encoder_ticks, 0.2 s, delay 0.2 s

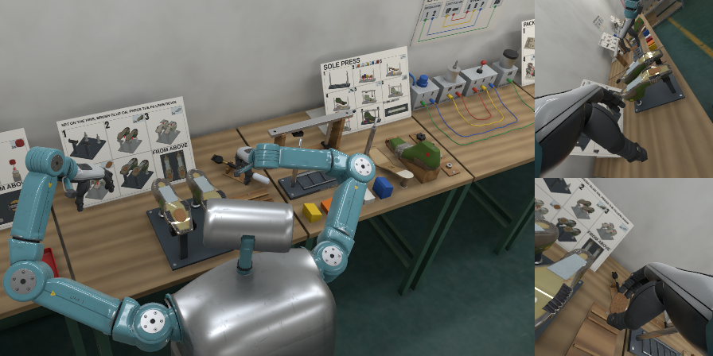R joints 122 50 -81 122 71 -94 76, 517 -194 215, 10 0 -99, 99 -11 10, 43, tips 15 16 125, 21 74 126, 4 74 126. L joints 119 53 -66 85 -65 94 157, 514 260 292, 0 0 -100, -42 91 0, 85, tips 15 3 125, 21 -97 125, 4 -97 125. Torso joints 203. Base. Camera -572 400 1433, 60 -38 -70, -45 -89 9
3436,2612,1129,3441,2856,974,2918,43,15,16,125,21,74,126,4,74,126,3399,2653,1299,3011,1306,3116,3836,85,15,3,125,21,-97,125,4,-97,125,203,0,0,2048

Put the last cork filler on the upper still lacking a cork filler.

3448,2541,1146,3495,2861,941,3002,39,15,19,125,21,72,125,5,72,126,3388,2657,1296,3015,1304,3108,3832,85,15,3,125,21,-97,125,4,-98,125,208,0,0,2048
